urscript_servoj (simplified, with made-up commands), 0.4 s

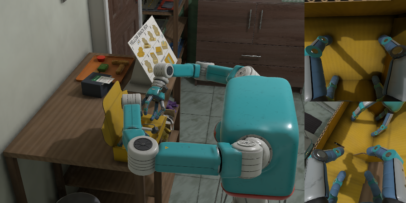R joints 54 58 -34 116 97 -63 74, 455 -123 57, 15 74 -65, 97 -24 -5, 59, tips 0 -37 124, 37 0 123, 0 36 123, -37 0 123. L joints 92 35 -69 90 -88 93 -154, 473 65 14, 0 -1 -100, -67 74 -1, 110, tips 0 62 123, 61 0 124, 0 -61 123, -62 0 123. Torso joints 321. Base. Camera 121 1248 953, 20 -84 -51, -98 -22 -2
right: servoj([0.9402, 1.0181, -0.5909, 2.0217, 1.6866, -1.1037, 1.2922])
right: rq_move(135)
right: set_thumb([0.000, -0.037, 0.124])
right: set_index([0.037, 0.000, 0.123])
right: set_middle([0.000, 0.036, 0.123])
right: set_ring([-0.037, 0.000, 0.123])
left: servoj([1.6032, 0.6065, -1.2066, 1.5738, -1.5323, 1.6245, -2.6851])
left: rq_move(32)
left: set_thumb([0.000, 0.062, 0.123])
left: set_index([0.061, 0.000, 0.124])
left: set_middle([0.000, -0.061, 0.123])
left: set_ring([-0.062, 0.000, 0.123])
set_torso([0.321])
set_base([0.000, 0.000, 0.0000])

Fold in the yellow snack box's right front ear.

right: servoj([0.8183, 1.1301, -0.4715, 2.2092, 1.8017, -1.0974, 1.1257])
right: rq_move(134)
right: set_thumb([0.000, -0.037, 0.123])
left: servoj([1.5860, 0.6034, -1.2176, 1.5758, -1.5452, 1.6077, -2.6854])
left: rq_move(39)
left: set_thumb([0.000, 0.059, 0.123])
left: set_index([0.062, 0.000, 0.123])
left: set_middle([0.000, -0.062, 0.123])
left: set_ring([-0.060, 0.000, 0.124])
set_base([0.000, 0.000, -0.0002])
